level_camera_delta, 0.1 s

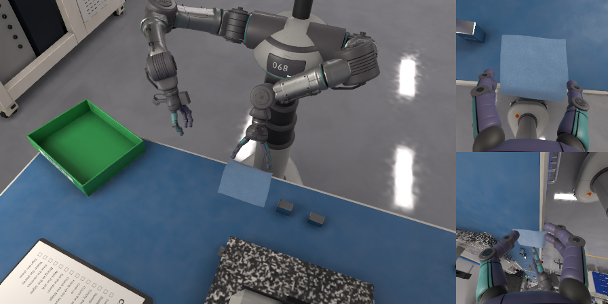R -102 665 612, 28 89 -35, 32 26 91, 30, tips 0 -21 96, 8 20 97, -8 20 97. L 77 702 534, -15 84 -52, -94 4 33, 83, tips 0 50 96, 8 -49 97, -8 -49 97. Camera 1622, 2 78 62, 100 -2 0

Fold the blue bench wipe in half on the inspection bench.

R507504500497500503503t500498500i500502500m500502500 L508502500507488504499t500496500i500504500m500503499
